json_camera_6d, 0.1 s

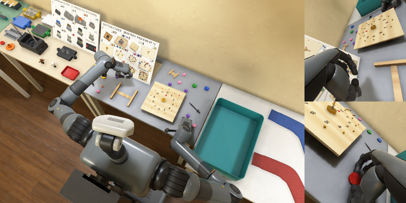R 186 163 1347, 3 45 89, 36 -84 41, 14, tips 17 24 107, 26 67 109, 6 44 69, -13 40 61. L -172 -155 1397, 4 45 89, -99 11 -1, 0, tips 18 -34 108, 25 -58 109, 6 -44 75, -13 -40 67. Base. Camera 1283, -4 -45 -89
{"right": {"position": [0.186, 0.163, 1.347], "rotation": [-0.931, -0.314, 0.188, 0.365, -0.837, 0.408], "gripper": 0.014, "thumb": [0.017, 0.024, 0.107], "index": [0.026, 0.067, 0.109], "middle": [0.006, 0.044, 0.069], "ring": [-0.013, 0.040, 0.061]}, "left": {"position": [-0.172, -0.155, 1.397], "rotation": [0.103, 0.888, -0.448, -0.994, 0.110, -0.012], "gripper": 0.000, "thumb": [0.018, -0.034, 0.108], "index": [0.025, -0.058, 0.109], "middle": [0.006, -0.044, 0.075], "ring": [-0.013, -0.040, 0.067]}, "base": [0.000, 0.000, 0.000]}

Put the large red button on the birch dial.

{"right": {"position": [0.183, 0.146, 1.331], "rotation": [-0.931, -0.313, 0.189, 0.365, -0.837, 0.408], "gripper": 0.000, "thumb": [0.017, 0.027, 0.107], "index": [0.026, 0.062, 0.108], "middle": [0.006, 0.044, 0.067], "ring": [-0.013, 0.040, 0.059]}, "left": {"position": [-0.172, -0.155, 1.398], "rotation": [0.102, 0.888, -0.449, -0.994, 0.109, -0.011], "gripper": 0.000, "thumb": [0.018, -0.035, 0.107], "index": [0.025, -0.058, 0.109], "middle": [0.006, -0.044, 0.075], "ring": [-0.013, -0.040, 0.066]}, "base": [0.000, 0.000, 0.000]}
